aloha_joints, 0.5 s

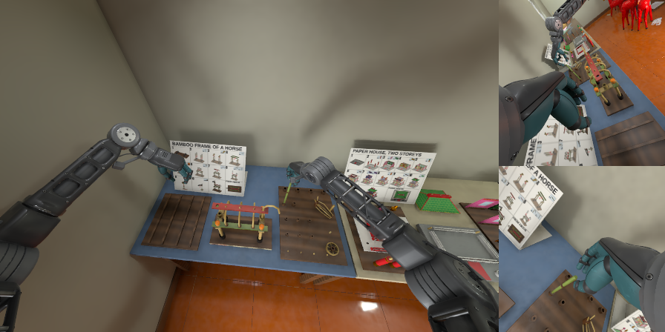R joints 62 31 -67 75 48 -58 30, 691 -146 237, 0 0 -100, 97 26 0, 24, tips 14 27 124, 23 66 125, 6 66 126, -10 40 66. L joints 68 54 -61 77 109 -81 -67, 581 307 342, 1 0 -100, -10 100 0, 34, tips 15 -22 124, 24 -72 126, 7 -72 125, -10 -40 66. Torso joints 445. Base. Camera 237 7 855, 64 6 -76, 9 -100 0
[1.187, 0.940, -1.072, 1.335, 1.895, -1.420, -1.161, 0.36, 0.015, -0.022, 0.124, 0.024, -0.072, 0.126, 0.007, -0.072, 0.125, -0.010, -0.040, 0.066, 1.085, 0.535, -1.177, 1.309, 0.838, -1.006, 0.515, 0.25, 0.014, 0.027, 0.124, 0.023, 0.066, 0.125, 0.006, 0.066, 0.126, -0.010, 0.040, 0.066, 0.445, 0.000, 0.000, 0.000]

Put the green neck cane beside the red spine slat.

[1.187, 0.941, -1.072, 1.336, 1.896, -1.420, -1.161, 0.36, 0.015, -0.022, 0.124, 0.024, -0.071, 0.125, 0.007, -0.072, 0.125, -0.010, -0.040, 0.066, 1.069, 0.528, -1.187, 1.295, 0.822, -0.979, 0.524, 0.25, 0.014, 0.027, 0.124, 0.023, 0.066, 0.125, 0.006, 0.067, 0.126, -0.010, 0.040, 0.066, 0.445, 0.000, 0.000, 0.000]
